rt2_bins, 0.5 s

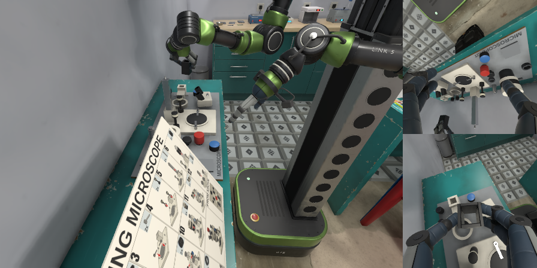R 517 -150 1003, -14 -65 -75, -97 24 -3, 30, tips 0 -23 144, 12 24 146, -12 23 146. L 294 167 963, 38 -32 -87, 64 77 0, 109, tips 0 64 146, 12 -63 147, -12 -62 147. Base. Camera 394 696 1279, 6 -78 -62, -100 -6 -2

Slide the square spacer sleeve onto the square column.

0 157 200 164 130 131 154 224 128 128 128 128 128 128 128 128 128 128 128 128 128 128 128 34 128 128 128 128 128 128 128 128 128 128 128 128
